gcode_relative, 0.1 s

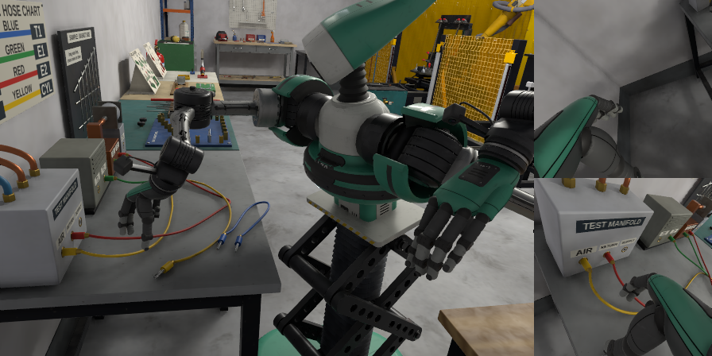R 571 -71 87, 21 11 -97, 19 -98 -7, 70, tips 15 5 125, 24 90 126, 6 90 125, -10 40 66, -21 39 60. L 261 402 232, 0 0 -100, -100 0 0, 96, tips 15 12 123, 21 -106 124, 4 -106 125, -13 -107 122, -28 -104 102. Base. Camera 733 667 520, -50 -78 -38, -85 52 5

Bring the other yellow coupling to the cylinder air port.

T1 G91 G1 X-6.3 Y2.7 Z-2.8 A-0.9 B0.6 C2.6 S62.0
T1 M100 (thumb) 0.0 -3.1 0.0
T1 M100 (index) -0.1 5.4 -0.2
T1 M100 (middle) 0.0 4.5 0.0
T1 M100 (little) -1.0 0.0 -0.6
